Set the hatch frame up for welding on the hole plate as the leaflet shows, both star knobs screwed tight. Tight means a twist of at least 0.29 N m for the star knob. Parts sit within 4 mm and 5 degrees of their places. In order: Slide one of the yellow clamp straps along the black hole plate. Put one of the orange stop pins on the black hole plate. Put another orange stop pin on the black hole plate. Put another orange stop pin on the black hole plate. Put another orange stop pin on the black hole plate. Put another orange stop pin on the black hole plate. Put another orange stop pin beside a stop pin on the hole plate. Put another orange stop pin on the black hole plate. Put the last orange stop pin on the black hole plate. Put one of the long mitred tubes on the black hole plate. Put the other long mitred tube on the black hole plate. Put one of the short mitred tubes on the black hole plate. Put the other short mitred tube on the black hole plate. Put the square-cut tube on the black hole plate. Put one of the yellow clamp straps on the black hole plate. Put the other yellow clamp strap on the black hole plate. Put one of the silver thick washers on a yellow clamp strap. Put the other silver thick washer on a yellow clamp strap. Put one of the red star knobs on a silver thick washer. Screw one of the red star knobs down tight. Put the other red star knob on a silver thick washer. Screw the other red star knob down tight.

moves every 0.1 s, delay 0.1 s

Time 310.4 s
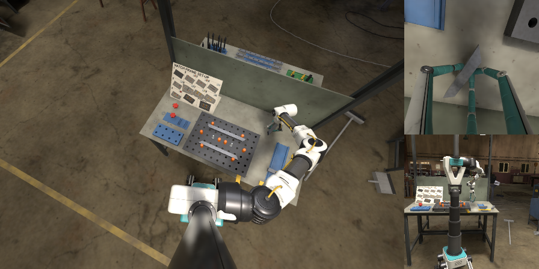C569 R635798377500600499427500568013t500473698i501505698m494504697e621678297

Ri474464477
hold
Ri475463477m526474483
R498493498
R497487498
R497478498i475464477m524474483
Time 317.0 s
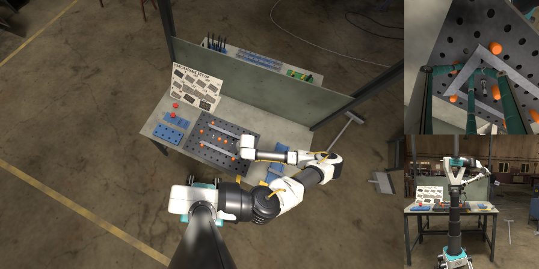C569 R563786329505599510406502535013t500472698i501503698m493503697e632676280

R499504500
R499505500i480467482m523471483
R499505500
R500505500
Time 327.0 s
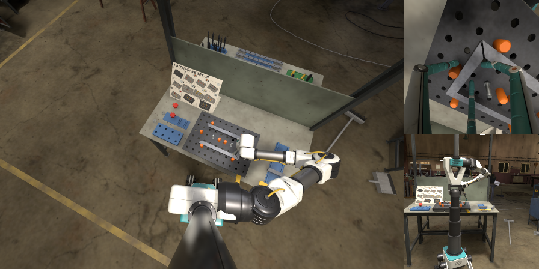C569 R564791330505599509407501537060t500458700i528516700m470517700e630678281

R494497493
R494494493t500502499
R494492493
R494490492
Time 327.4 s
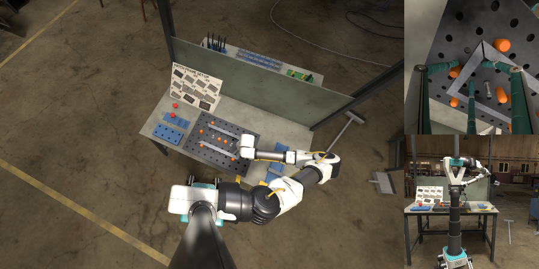C569 R564789330505599509407501537063t500457700i532519700m470517700e630677280

R494488492i537510498
R495483493i534508499
R494478493t500502500i531506499
R494472494i529505499
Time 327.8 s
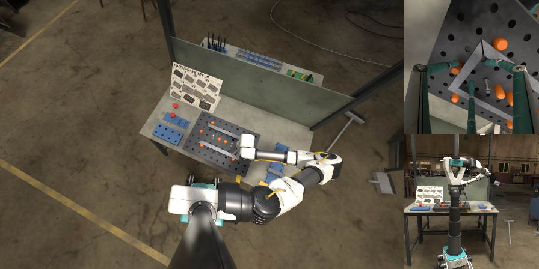C569 R564785330506599511407502536068t500458699i539522701m470517700e631676279

R496471495i521504499
R499473500i478494501
R500477501i468492500
R499484500t500502501i470492500
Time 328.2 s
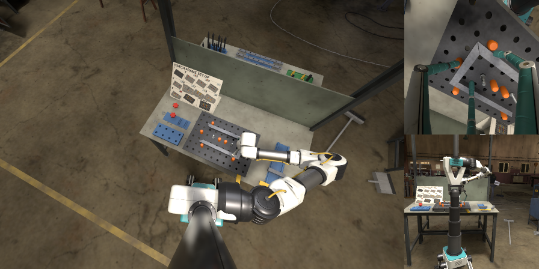C569 R564776330506599510406502535076t500460699i553524701m470517700e634672279

Rt500503501i484496499
Rt500504500
Rt500504500
hold
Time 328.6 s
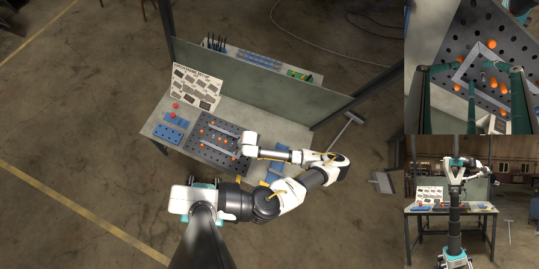C569 R564773330506599510406502534058t500463699i531518700m470517700e634671278

hold
R493499499499498500500
R486499500498495500500
R477500502498491501500e492500518
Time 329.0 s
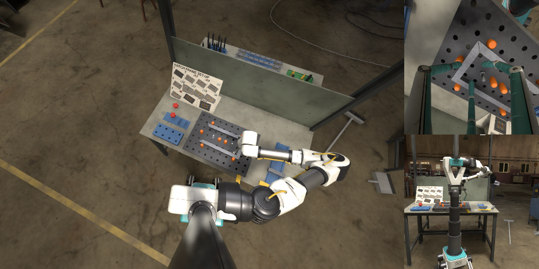C569 R563773330506599510406502534057t500465700i530518700m470517700e634671279

R470501504497488501500
R463502504496484501500
R458501505495482501500
R454502504494481501500
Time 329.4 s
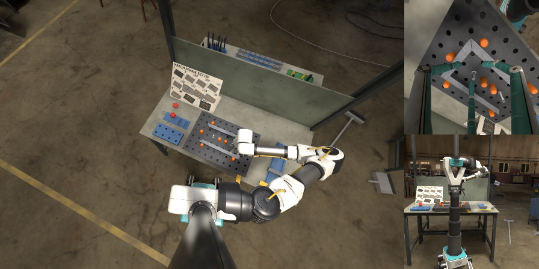C569 R553774331503600506402502520057t500465700i530518700m470517700e628672290

R452503504494481501500t500499500m499501500
R455505504495483501500
R459507504497486501500
R465512504498491501500
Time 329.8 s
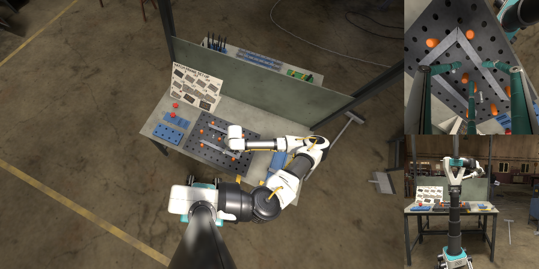C569 R540775332502600501400502501058t500465700i530518700m470518700e621674300

R471516502e479510518
R479519502
R487519501
R493516500
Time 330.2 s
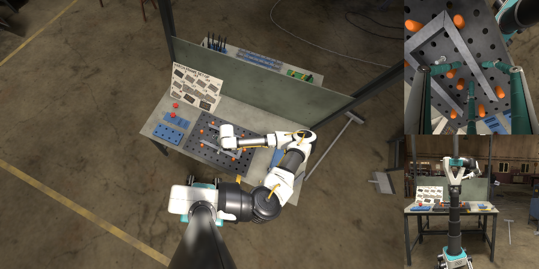C569 R531780333501600499400501493058t500465700i530518700m469518700e613678307

R496513500
hold
hold
hold
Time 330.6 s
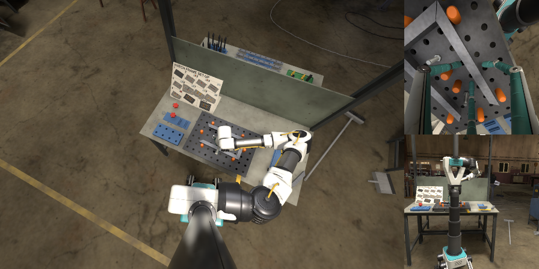C569 R529785333501600499400501493058t500465700i530518700m469518700e611681308

hold
R499500499
R500501500
R501503501
R501505502
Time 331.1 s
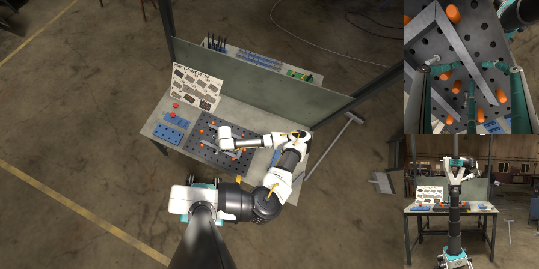C569 R529786333501600499400501493058t500465700i530518700m469518700e611681308

R500506501
R500507500
R499507499
R499507499
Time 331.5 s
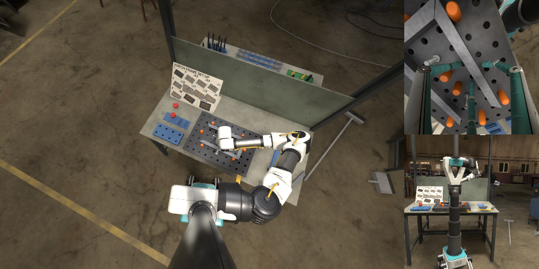C569 R529788334501600499400501493058t500465700i530518700m469518700e611683308

R499506499
R499505498
R498504497
R497502496
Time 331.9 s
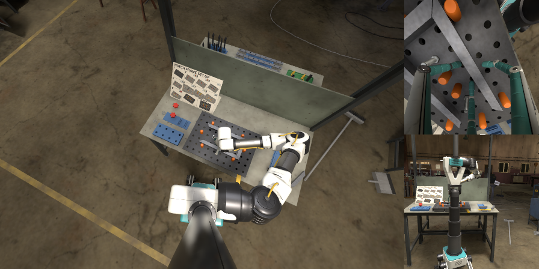C569 R529791334501600499400501493058t500465700i530518700m469518700e610684308

R496500496
R496498496
R497498495
R498499495
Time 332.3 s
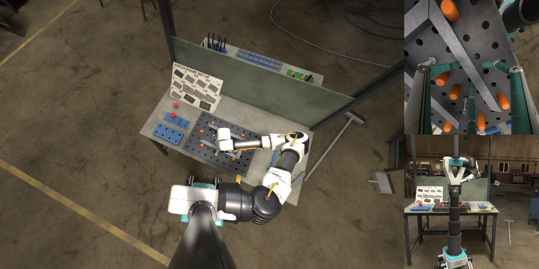C569 R529791333501600499400501493058t500464700i530518700m469518700e610684308

hold
R498499496
R497499496
R497499496t500501500m501500500
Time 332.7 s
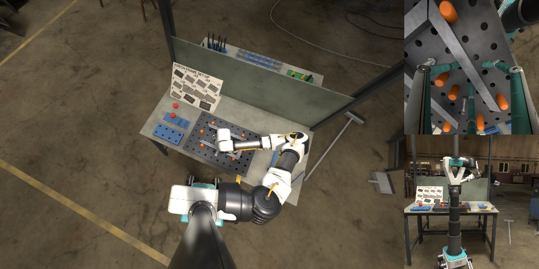C569 R528791332501600499400501493059t500464700i530518700m469518700e610685307

R497499496
hold
hold
hold
R499498500t500502499
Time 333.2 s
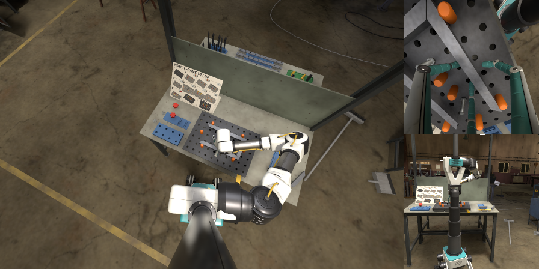C569 R528791331501600499400501493059t500464700i530518700m469518700e610685307

R500496501
R501489502
R502480502t500502500
R502470502
R504463501500502500500
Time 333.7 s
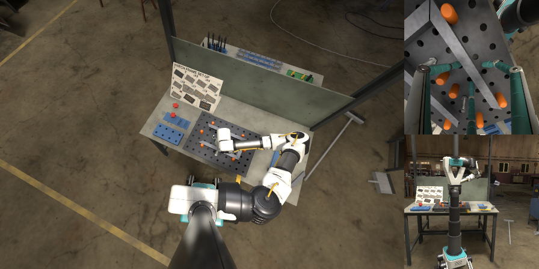C569 R528788332501600499400500493057t500465699i530518700m469518700e611683307

R513466500500506500500t500499501e518477491
R523472497500511500500t500499500
R533484493500516500500
R540492491500520500500
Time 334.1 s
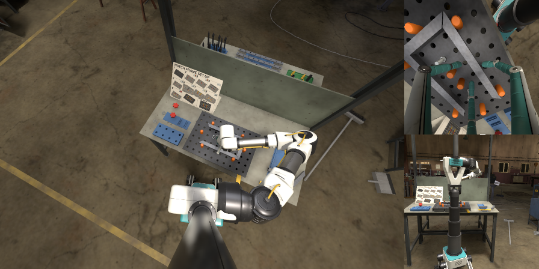C569 R534777332500600500400500501058t500465700i530518700m469518700e618676303

R545497490499522499500
R548498492499523499500
R550498494500523499500
R550498495500523500500
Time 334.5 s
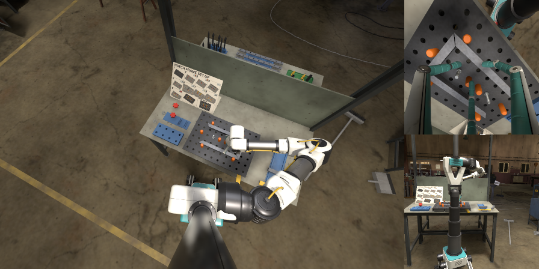C569 R546776330500600499402501522058t500465699i530518700m469518700e625674294

R550498494500523500500
R550498493500522500500e523485457
R549498493500523499500
R549497493500523499500
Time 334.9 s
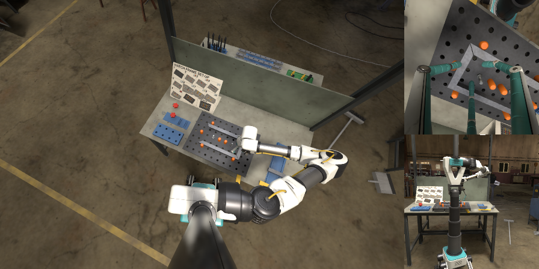C569 R563776328500600499411500546058t500465699i530518700m469518700e634671280

R549496493500523499500
R549496492500522500500
R549497489500522500500
R549498486500522500500
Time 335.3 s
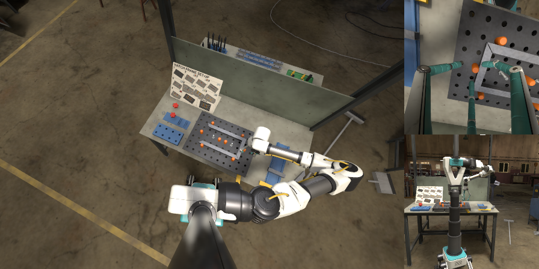C569 R579775326500600499426501567058t500465699i530518700m469518700e639666267

R550498481500523499500
R551499474500522499500
R552499468500522499500
R552499464500522500500t500499500i501500500
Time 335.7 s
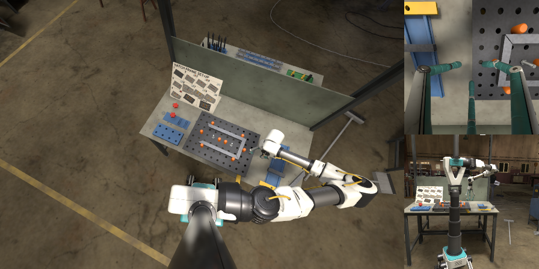C569 R598775319499600499448501585058t500465699i530518700m469518700e642661248

R552500463500522500500
R553501464500521500500
R552502464500521499500
R552502464500521499500
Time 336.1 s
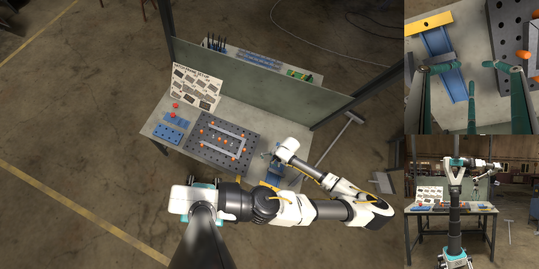C569 R614775310499600499468501595059t500464699i531518700m469518700e642657235

R551502464500522499500
R551502464500522500500
R551503464500522500500e493493467
R552504464500521500500m499500500
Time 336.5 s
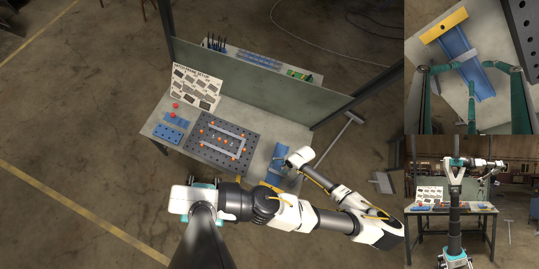C569 R631776298499600499492501600059t500464699i531518700m469518700e641651223

R551503464500521499500
R550503463500521499500
R547504465500519499500
R543508468500516500500e496499488
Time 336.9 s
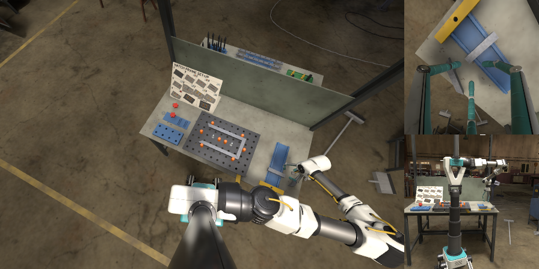C569 R648778287499600499516501599059t500464699i531518700m469518700e638649213

R535514474500512500500
R528520479500509500500
R520523483500506499500
R515522486500504499500
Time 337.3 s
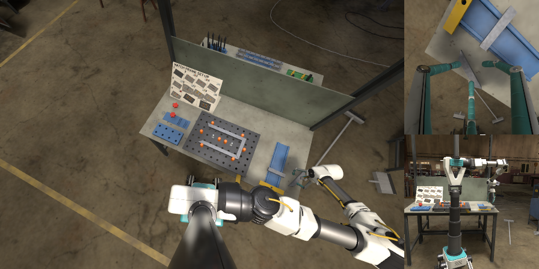C569 R662782277498600500532501595059t500464699i531518700m469518700e637648212

R511518489500503499500
R508513491
R505507494
hold
